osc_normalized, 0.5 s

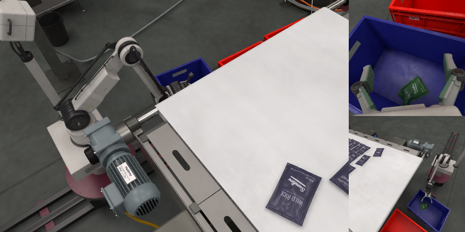R 777 -14 462, 72 24 -65, 32 -95 1, 126. Camera 39 -1205 2063, 25 54 -80, 82 -55 -12

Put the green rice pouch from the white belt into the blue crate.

done
